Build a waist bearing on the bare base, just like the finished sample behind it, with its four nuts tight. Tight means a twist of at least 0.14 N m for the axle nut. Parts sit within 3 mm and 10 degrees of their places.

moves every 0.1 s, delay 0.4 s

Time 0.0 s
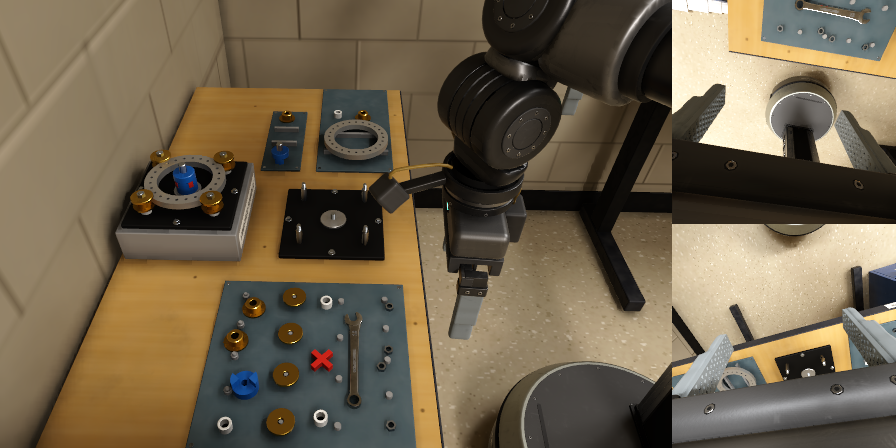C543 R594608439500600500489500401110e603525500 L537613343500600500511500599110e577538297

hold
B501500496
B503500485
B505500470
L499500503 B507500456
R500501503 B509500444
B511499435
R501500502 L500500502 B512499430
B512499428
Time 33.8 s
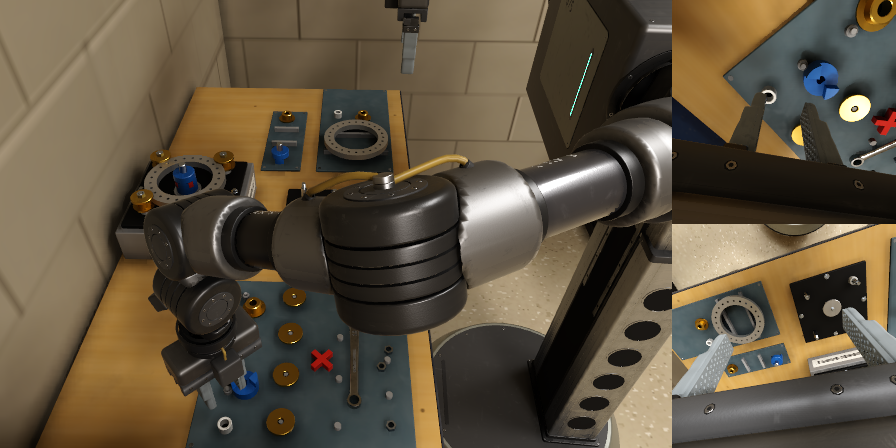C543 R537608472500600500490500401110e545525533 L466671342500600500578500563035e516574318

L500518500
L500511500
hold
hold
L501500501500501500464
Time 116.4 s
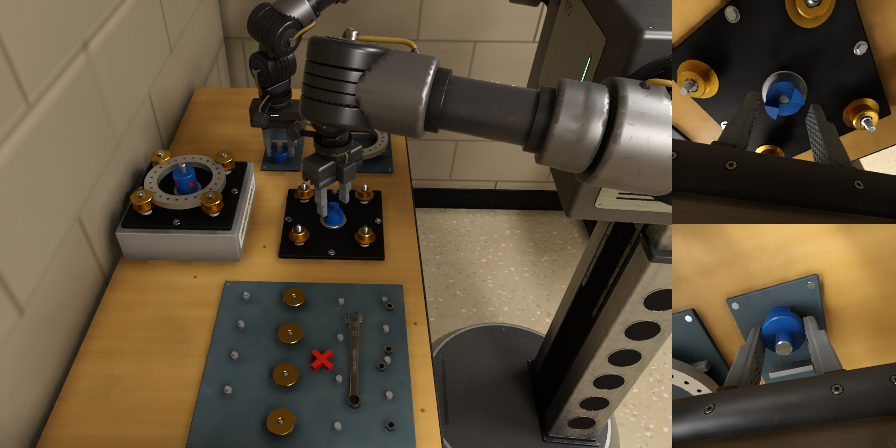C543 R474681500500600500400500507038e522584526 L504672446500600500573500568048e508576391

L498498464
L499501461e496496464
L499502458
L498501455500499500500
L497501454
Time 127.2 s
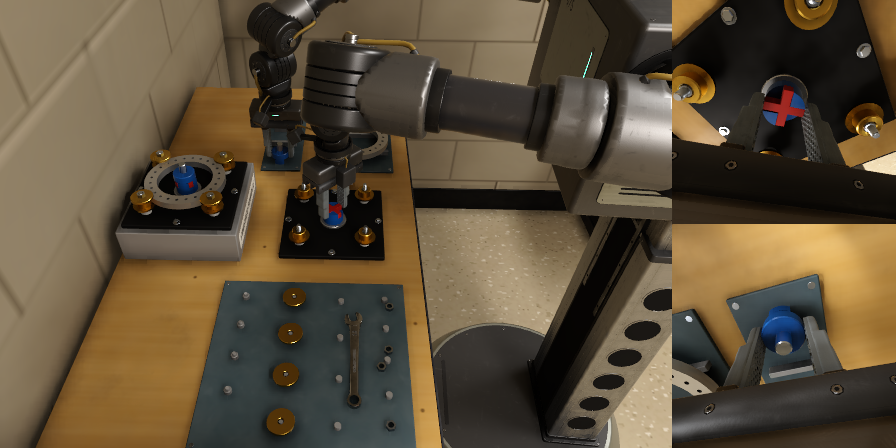C543 R474681500500600500400500507038e522583525 L504676447499600500574501568039e508579393

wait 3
L500492500
L500484500
L500479498
L499478494
L495482484
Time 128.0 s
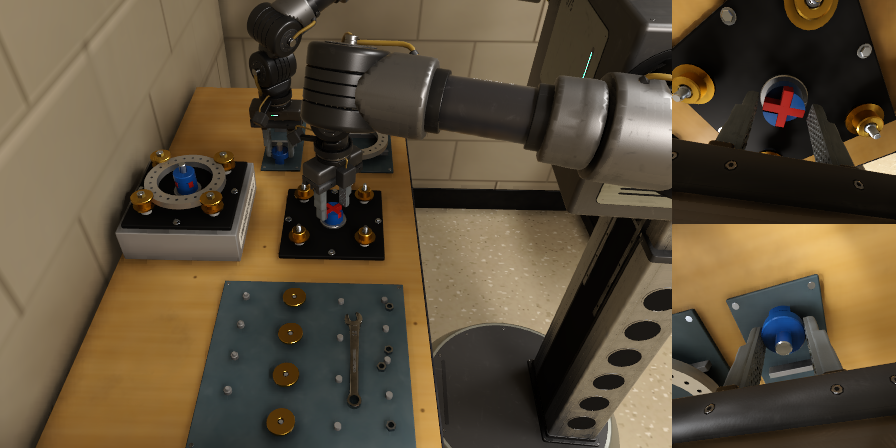C543 R474681500500600500400500507038e522583525 L504676447499600500574500568050e508579392

L492489474
L489496466
L488500462
L487501458
L486501455
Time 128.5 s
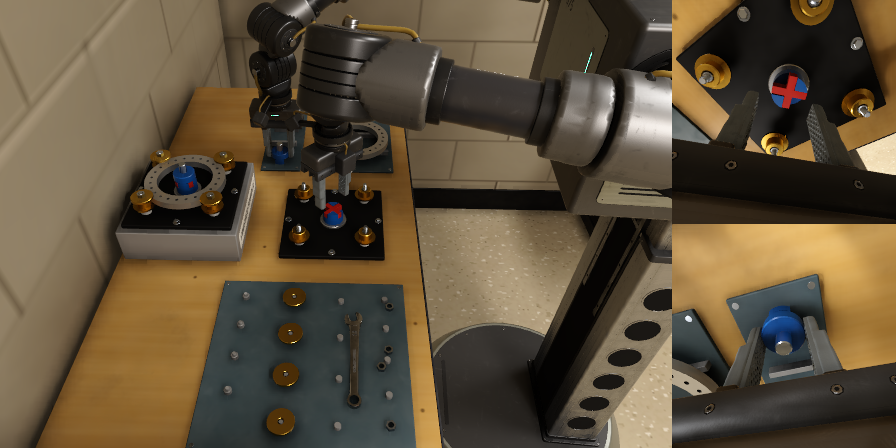C543 R474681500500600500400500507038e522583525 L503667442499600500574501568050e506572385

L485502454e500496459
L486502454
L487502457
L488501460
L489504463
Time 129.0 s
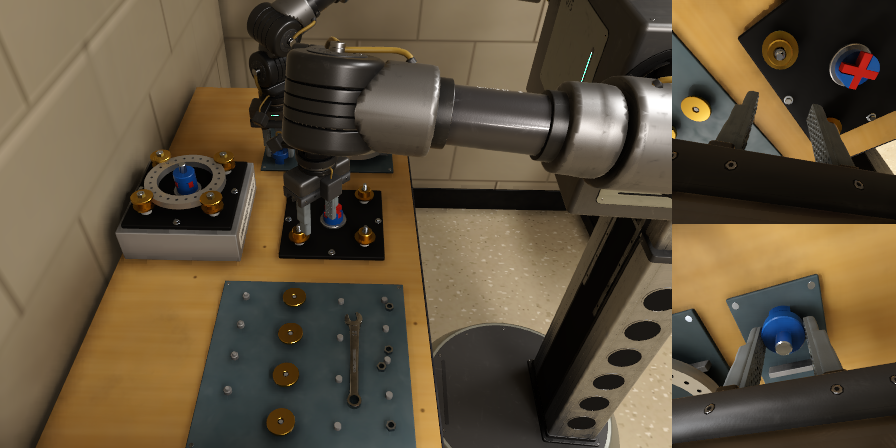C543 R474681500500600500400500507038e522584526 L496667421499600500574500568050e504571365

L490506469
L493512478e502505486
L496519487
L498521495
L500519499
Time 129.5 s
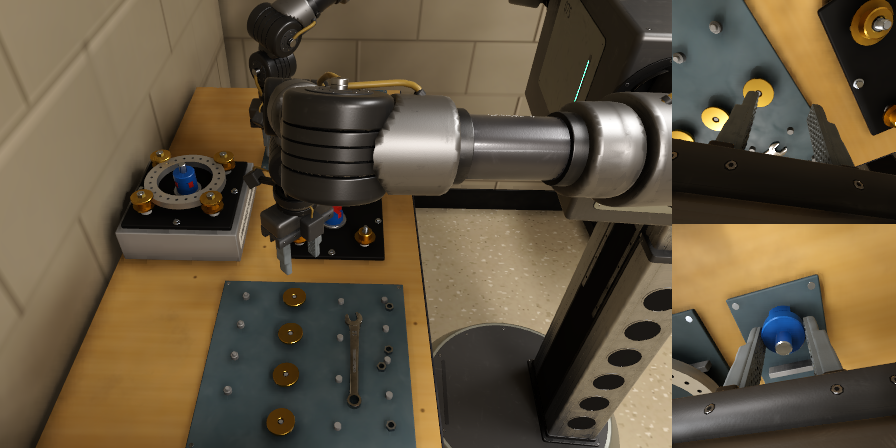C543 R474681500500600500400500507038e522584526 L489668400499600500574500568050e505572347

L500511501
hold
hold
hold
hold
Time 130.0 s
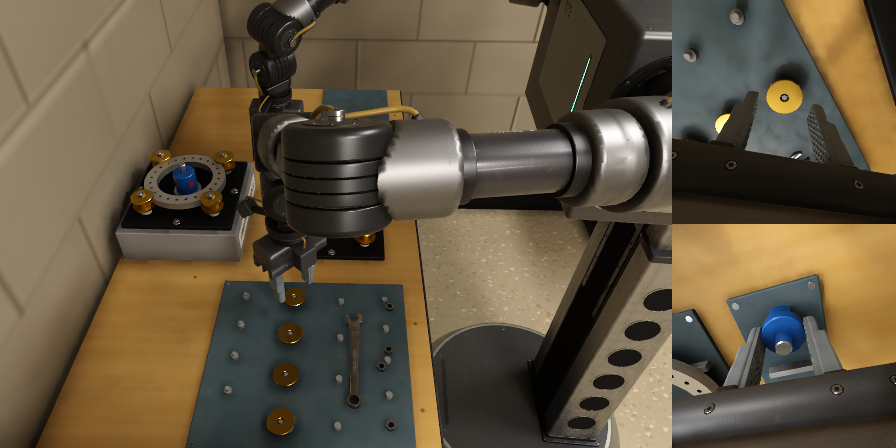C543 R474681500500600500400500507038e522584526 L487677396500600500574500568050e505577346

R500496500
R500492500
R500489500
R500489500
R500488500
R500488500
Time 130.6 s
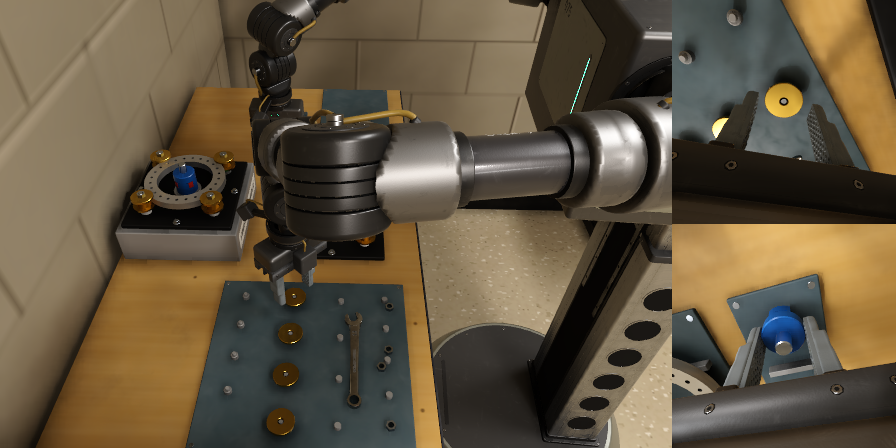C543 R474679500500600500400500507038e523583526 L487677396499600500574500568050e505577346

R500487500
R501486500
R501485500500501500500
R501485499500502500500
R501484496500506500500
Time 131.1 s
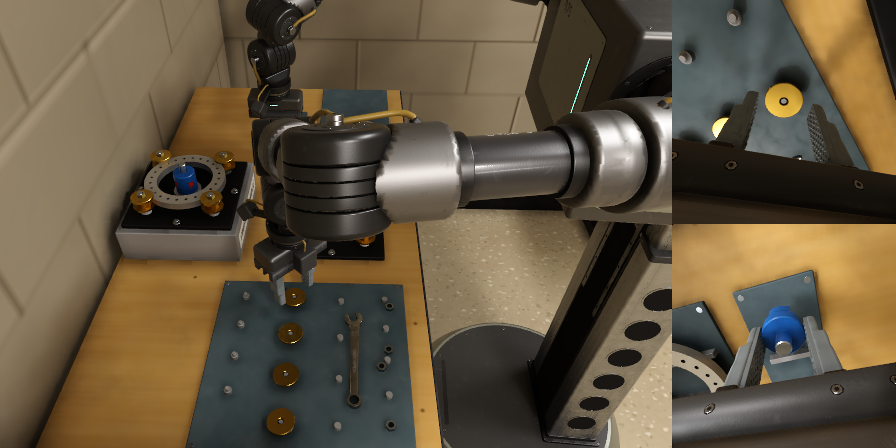C543 R474673500500600500400500507038e523579527 L487677396499600500574500568050e505577346

R503485493500510500500
R506489489500513500500
R509493485500514500500e500493498
R511496483500515499500
R511498481500516499500e498495494
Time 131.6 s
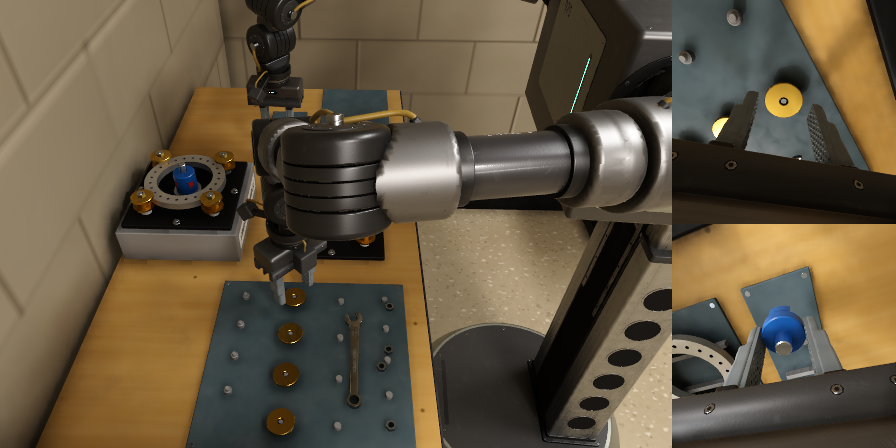C543 R475666499500600500401500515038e524575528 L487677396499600500574500568050e505577346

R511500480500516500500e498495494
R512500480500516500500e498494493
R513500479500517500500
R513499478500518500500
R513499478500518500500e498498492
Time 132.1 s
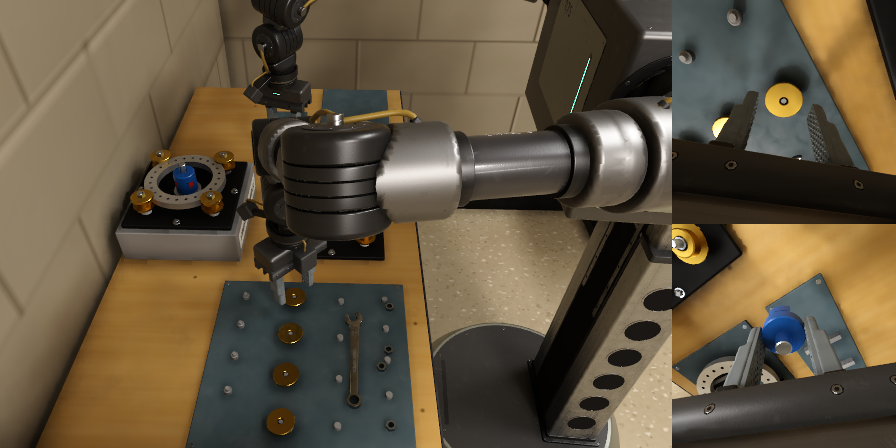C543 R480664490500600500409500542038e523572526 L487677396499600500574500568050e505577346

R513498478500518500500e498493490
R514498478500518500500
R514498478500519500500
R514500478500519500500e497498489
R513499479500518500500e497493486
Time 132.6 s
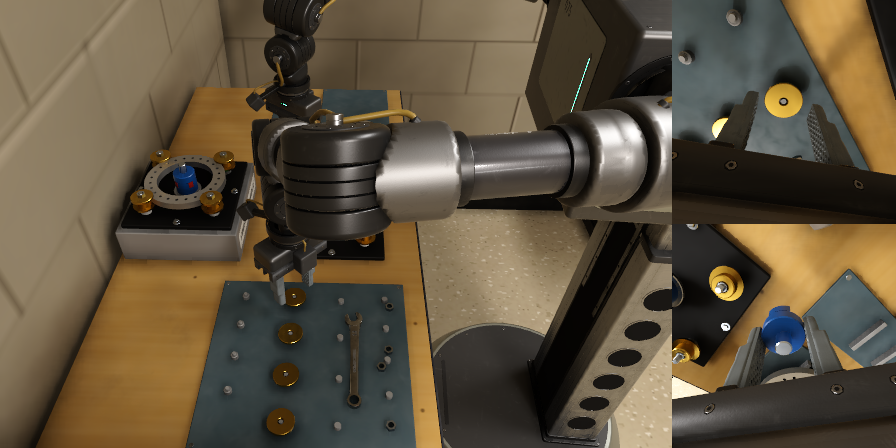C543 R486664479500600500427500568038e522571522 L487678396499600500574500568050e505578346

R513499479500517500500
R513500479500517500500
R512500479500517500500
R511500480500516500500e497497486
R510499481499515500500e498491485
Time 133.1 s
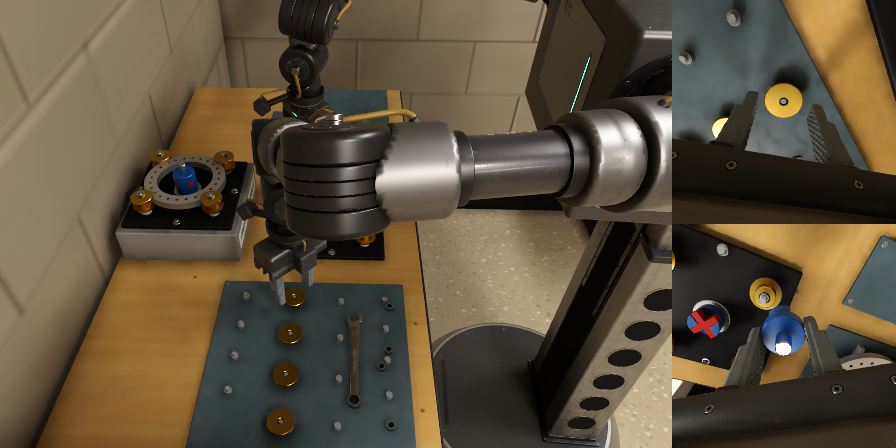C543 R493663467500600500453500588038e520569516 L487677396499600500574500568050e505577346

R510499482499515500500
R511500484500514499500
R510500485500513499500
R509499485500512500500
R508499486500511500500
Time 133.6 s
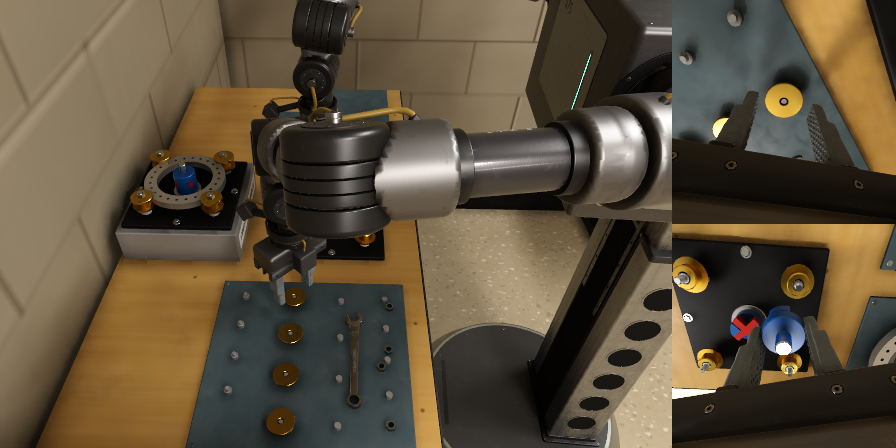C543 R498663457500600500480500598038e519569509 L487677396499600500574500568050e505577346

R507501487500508500500
R507504489500505500500
R505507492500503500500
R504509495 L500500500
R502510498
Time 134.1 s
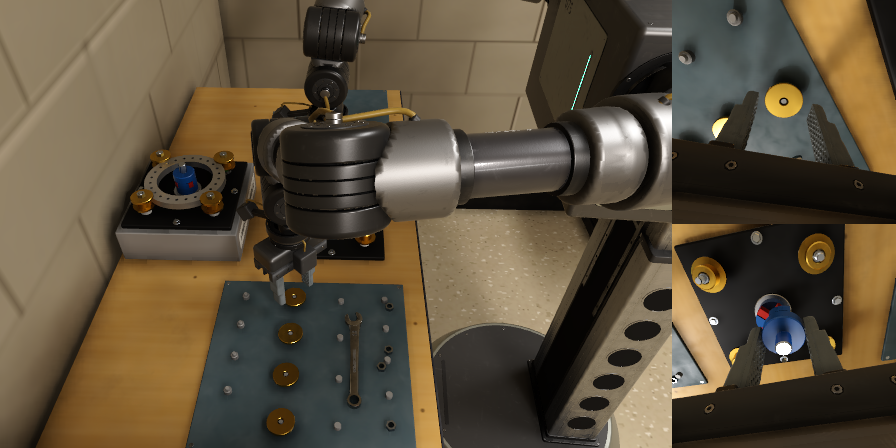C543 R503663450500600500501500600038e518571503 L487677396499600500574500568050e505577346

R501510499
R500510500
R500509500
R500506500
hold
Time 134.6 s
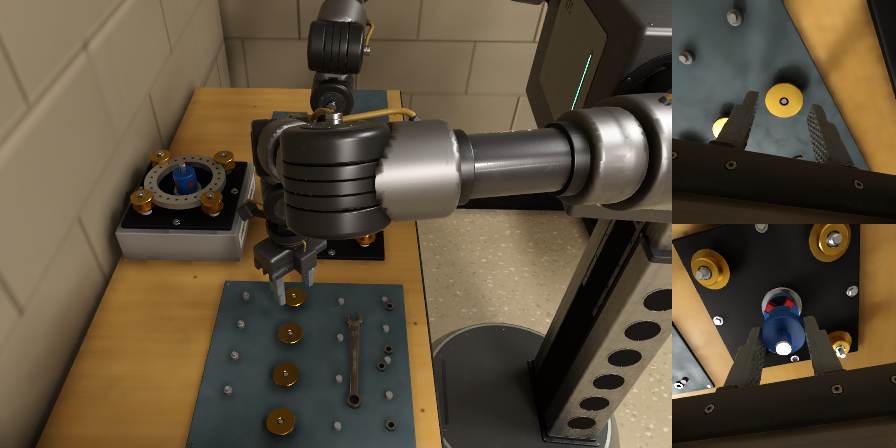C543 R504668447501600500503500600038e517574501 L487677396499600500574500568050e505577346

hold
hold
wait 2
R500500499
R500500498500501500500
hold
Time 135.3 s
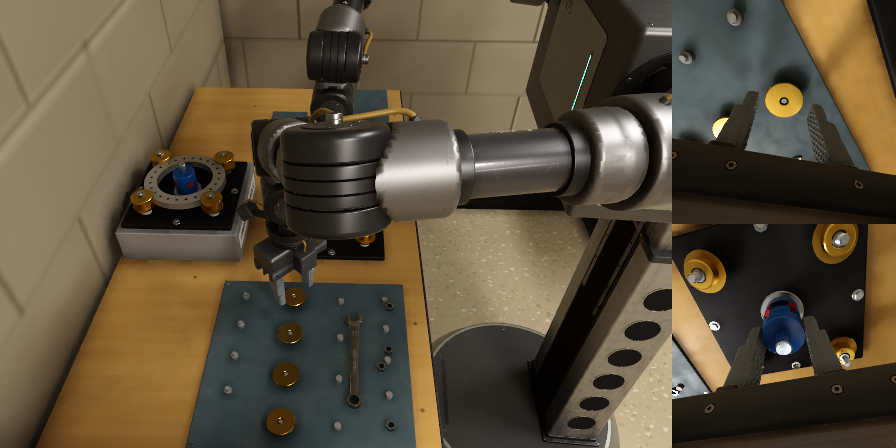C543 R504671447500600500503500600038e517576501 L487677396499600500574500568050e505577346

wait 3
R501500501
hold
R500501501
hold
R500501500
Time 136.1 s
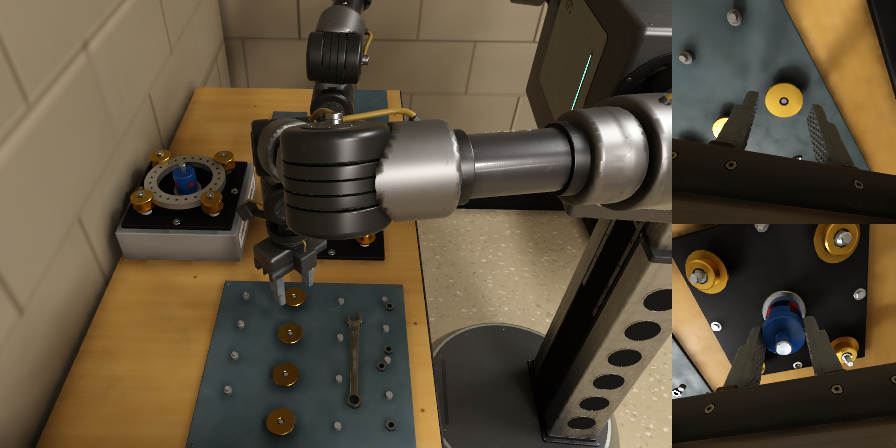C543 R504671447500600500504500600038e517577500 L487677396499600500574500568050e505577346

R500501500
R500502500
R500502500
R501502500
R501502500
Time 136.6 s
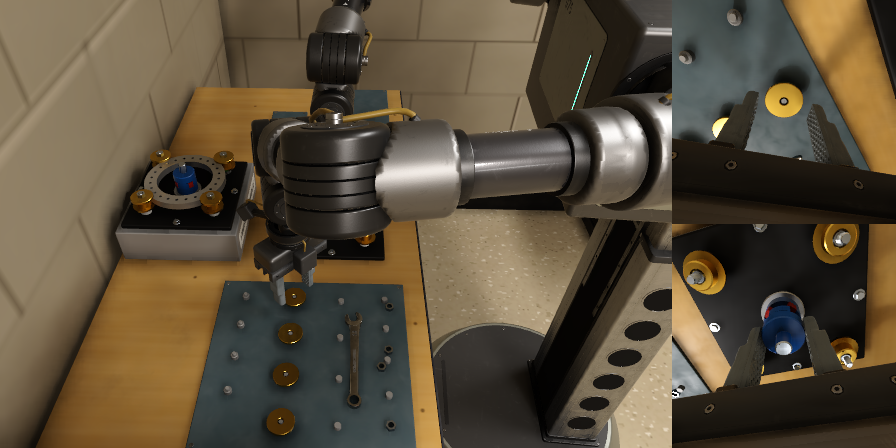C543 R504671447501600500504500600038e517577500 L487677396499600500574500568050e505577346

R500502500
R500502500
R500502500
R500502500
R500502500
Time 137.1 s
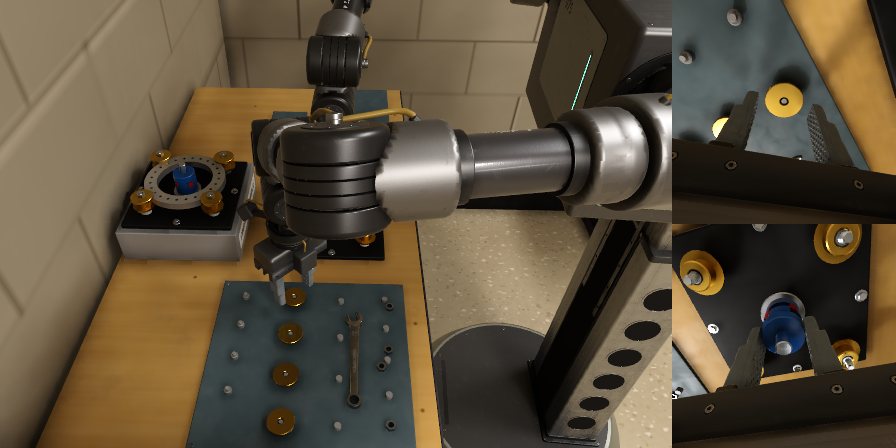C543 R504673447500600500504500600038e517578500 L487677396499600500574500568050e505577346

R500502500
hold
R501501500
R501501499
R500502500
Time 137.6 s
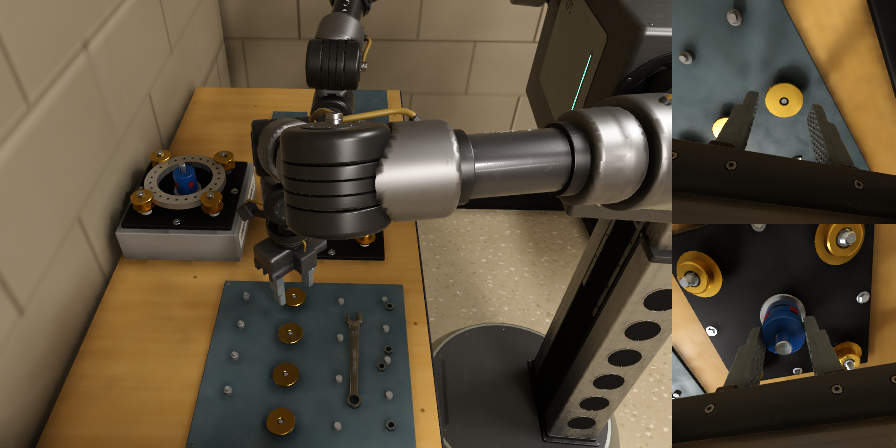C543 R504674447501600500504500600038e517579500 L487677396499600500574500568050e505577346

hold
hold
R500501500
hold
hold
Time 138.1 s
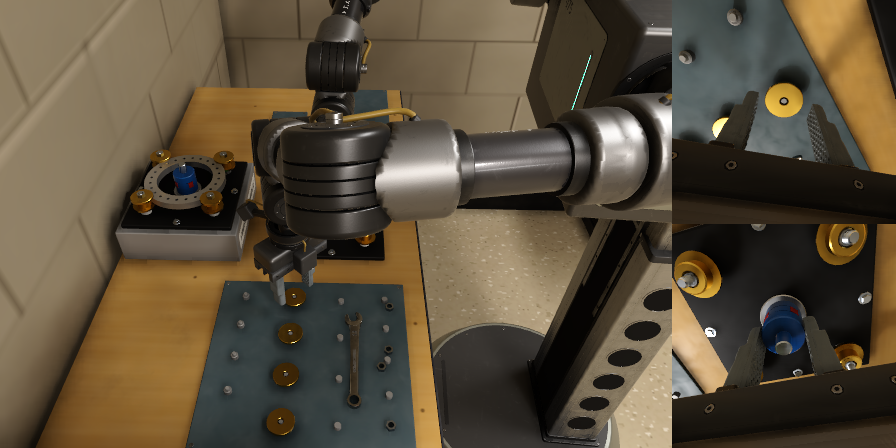C543 R504675447500600500504500600038e517579500 L487677396499600500574500568050e505577346

R501501500500500500514
hold
hold
R500501500
hold
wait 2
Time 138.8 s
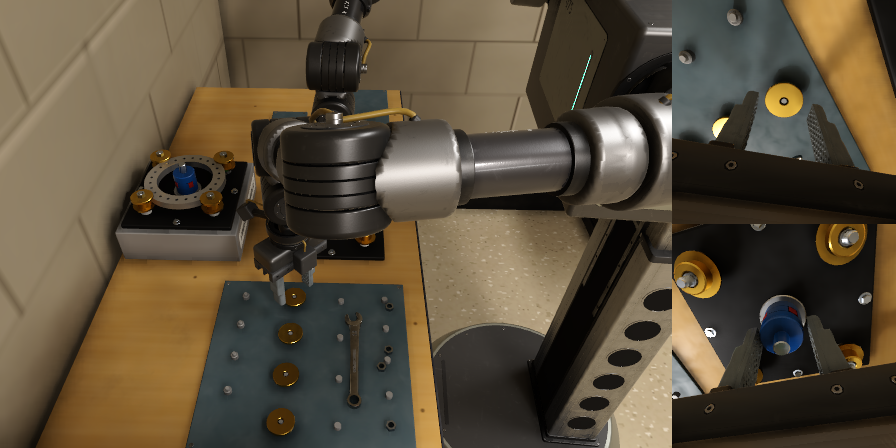C543 R505675447500600500504500600052e517580500 L487677396499600500574500568050e505577346

hold
R500492500
R500485500
R500480500
R501479501e501482501
R501479505
R502480510e503476508
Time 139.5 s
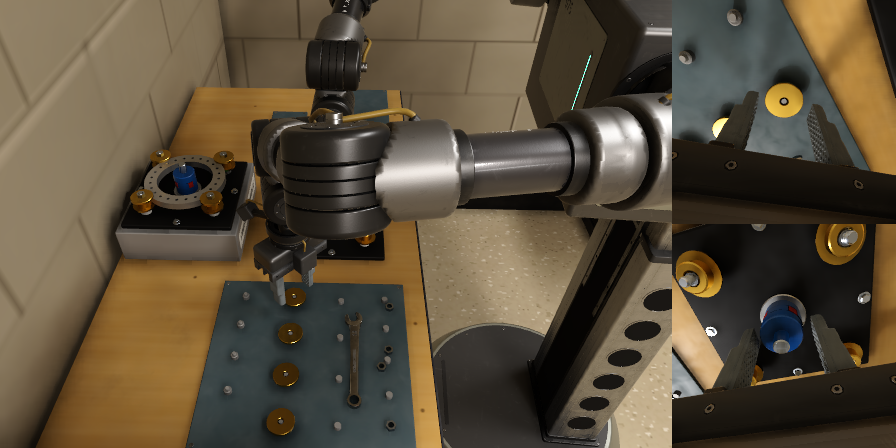C543 R504672447500600500504500600052e517578500 L487677396499600500574500568050e505577346

R503487519e505478514
R504493527
R505499533500500500500
R505501536500500500497
R506502539
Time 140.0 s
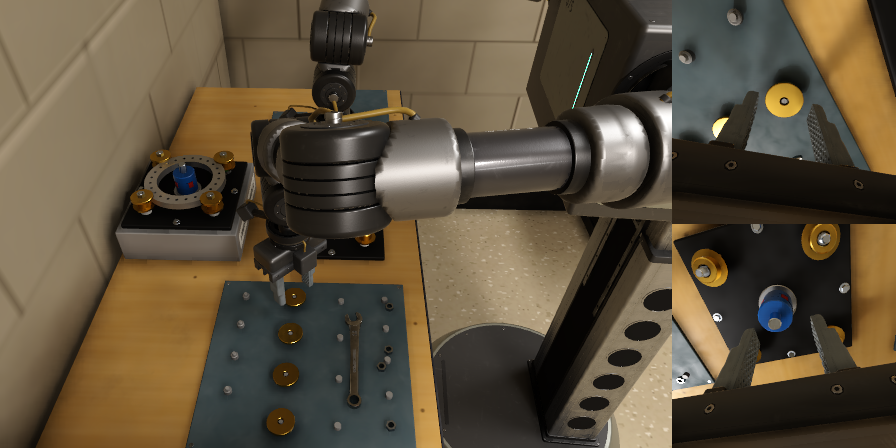C543 R505662451500600500504500600052e518567504 L487677396499600500574500568050e505577346

R507501541500500500495
R507502544
R507502546501500500497e515497539
R507502547
R507502546500500500497
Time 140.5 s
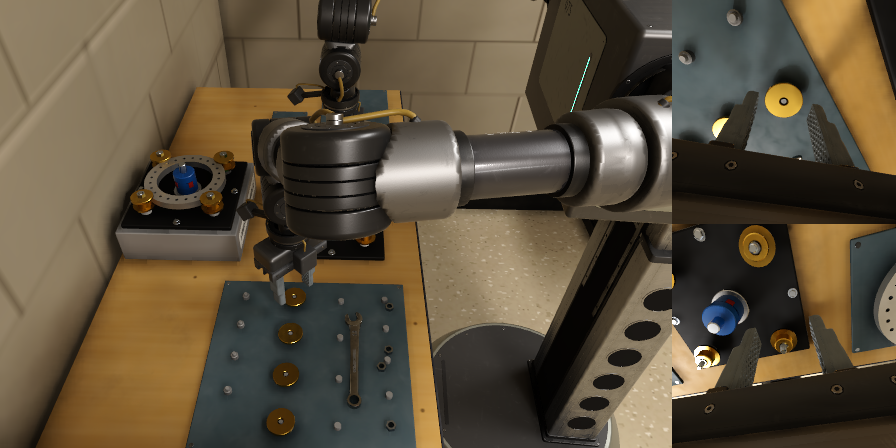C543 R508662470500600500504500600047e523566522 L487677396499600500574500568050e505577346

R508502546
R508502546
R507502544e524499534
R507502542500500500495
R506501540
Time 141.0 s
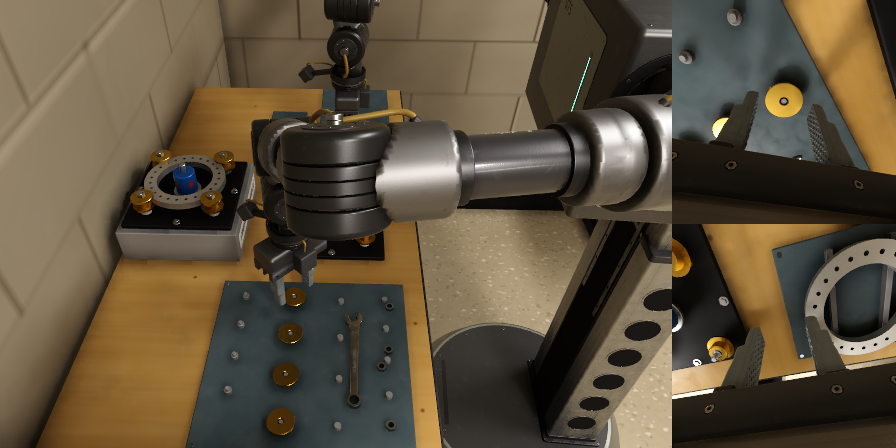C543 R512664494500600500504500600041e533566544 L487677396499600500574500568050e505577346

R506501538501500500497
R505502535
R505502532
R504504528
R504507523e514502512
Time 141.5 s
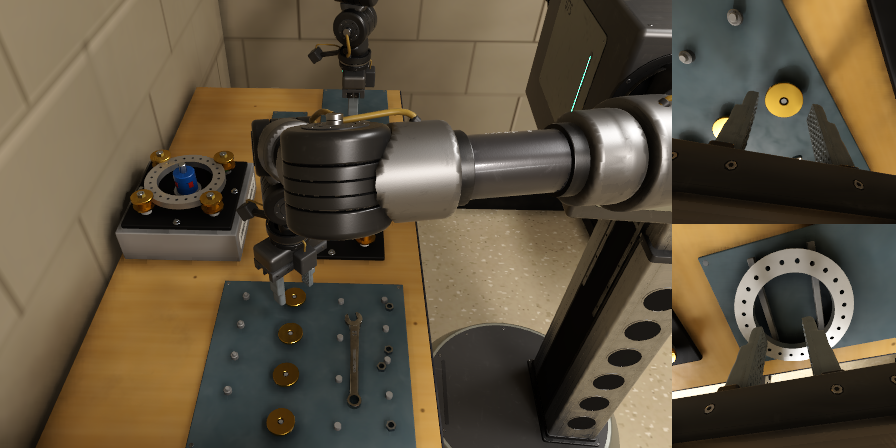C543 R516664515500600500504500600033e546567560 L487677396499600500574500568050e505577346

R504512516
R502516509
R500518503e500516502
R500518501
R500511500e500513502
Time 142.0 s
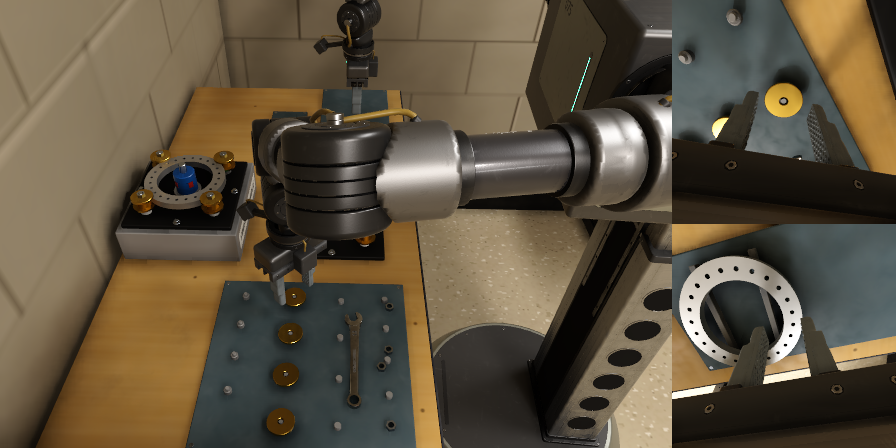C543 R518668528500600500504500600033e554569567 L487677396499600500574501568050e505577346

hold
hold
hold
hold
hold
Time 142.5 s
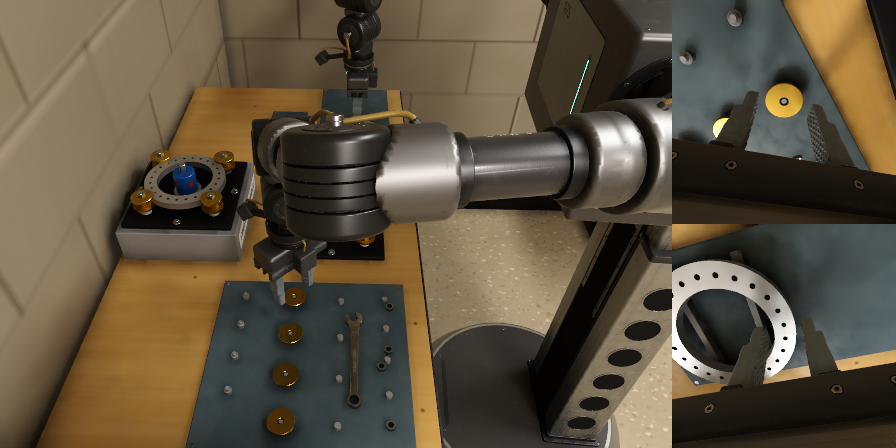C543 R518674530500600500504500600033e554575568 L487677396499600500574500568050e505577346

R501506500
R501512500
R501516500
R500514500
R500509500
hold
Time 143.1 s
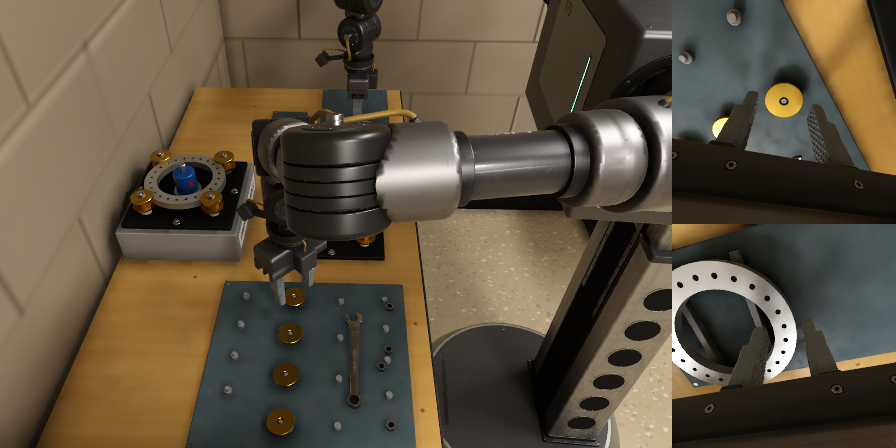C543 R519677529500600500504500600033e553577568 L487677396499600500574501568050e505577346

R501501500500500500466
hold
hold
hold
hold
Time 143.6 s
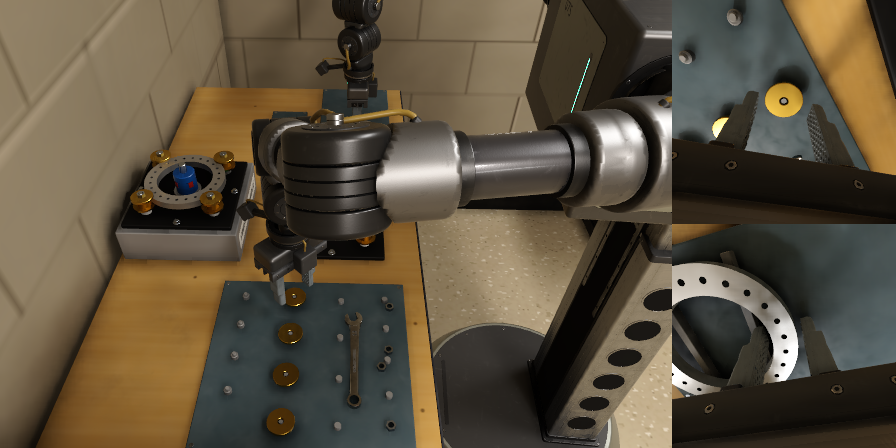C543 R518681529500600500504500600033e553579568 L487677396499600500574501568050e505577346

hold
R500495501
R500489501
R499481500
R500476499
R499472493499500500500
R498472488
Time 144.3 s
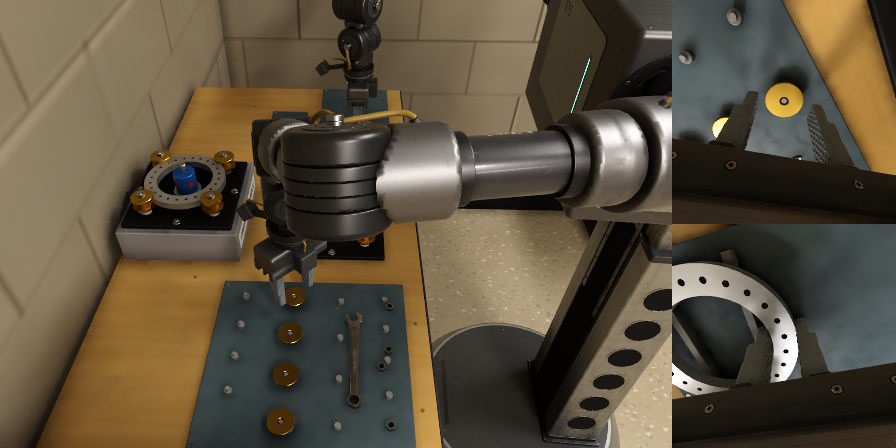C543 R519680530500600501504499600023e553578568 L487677396499600500574500568050e505577346

R497478483
R497484480
R498488482
R499491485e492492492
R499495492
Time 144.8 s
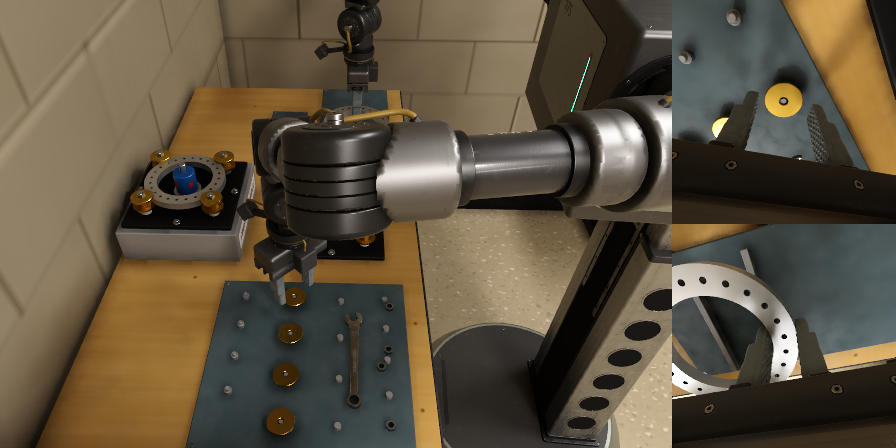C543 R518668527500600501504499600023e553571567 L487677396499600500574501568050e505577346

hold
R500499500
hold
hold
hold
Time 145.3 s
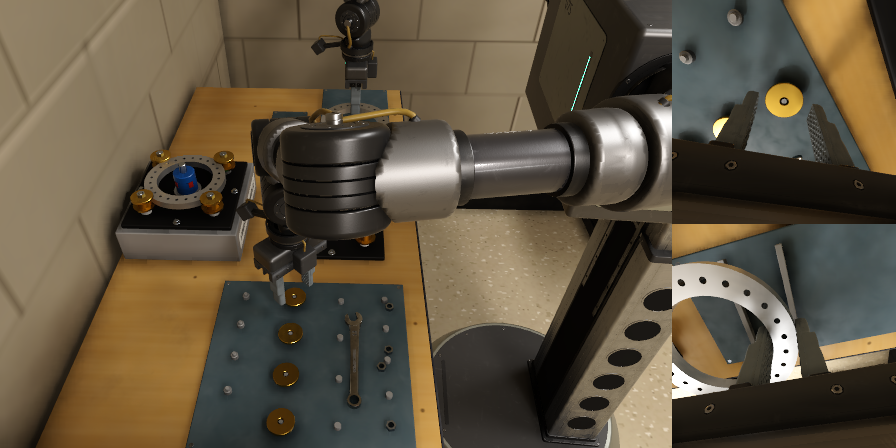C543 R517663520500600501504499600023e549568563 L487677396499600500574500568050e505577346

R499499493499500500500
R498499486
R497499481
R497498479
R496498476
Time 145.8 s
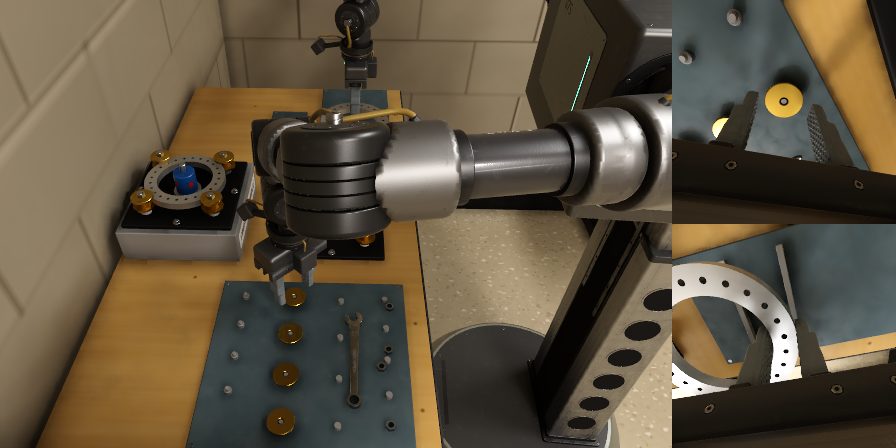C543 R517663519500600500504500600023e549568563 L487677396499600500574501568050e505577346

R495499473
R494499470
R493498467e480496474
R493497464
R493497461
